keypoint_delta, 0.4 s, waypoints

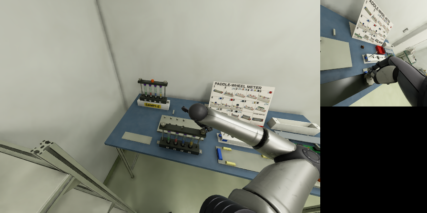R 226 455 349, 0 100 1, 92 0 39, 0, tips 24 48 97, 17 49 105, 1 48 105, -8 36 47. Base. Head -24 40. Camera 1510, 0 64 77, 100 1 0

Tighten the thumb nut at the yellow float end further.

R495499497499501498499501498t493508495i499483493m503484492r500500500 B500500500
